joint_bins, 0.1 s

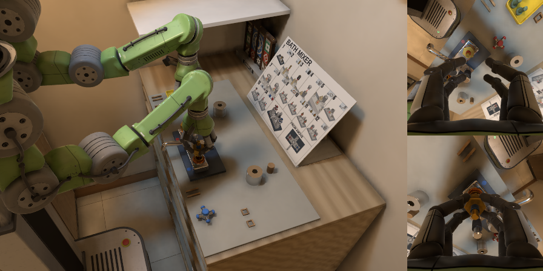R joints -23 -7 65 51 128 138 11, 487 -22 121, 0 0 -100, -77 64 0, 15, tips 19 -15 146, 18 15 146, -18 15 146, -18 -16 146. L joints -8 -13 87 38 60 -148 -70, 507 139 197, 0 0 -100, 74 67 0, 34, tips 19 26 146, 18 -25 147, -18 -25 146, -18 25 147. Torso joints 833. Base. Camera 280 -682 896, 22 66 -72, 95 -32 0

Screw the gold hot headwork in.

128 128 128 128 128 128 128 1 128 128 128 128 128 128 128 128 128 128 128 128 133 149 112 117 120 138 138 70 128 128 128 128 128 128 128 128 128 128 128 128 128 128 128 128
